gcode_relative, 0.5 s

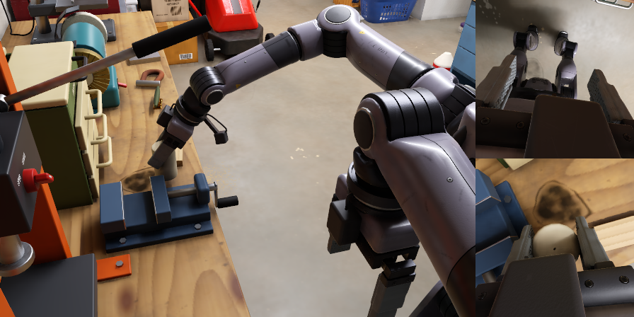R 533 -553 85, 55 -16 -82, -29 -96 0, 52. L 341 -21 244, 0 0 -100, 0 -100 0, 94. Camera 565 264 660, -21 -78 -59, -97 26 0

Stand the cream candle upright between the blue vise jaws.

T1 G91 G1 X40.1 Y67.7 Z52.4 A-0.3 B0.1 C8.3 S46.8
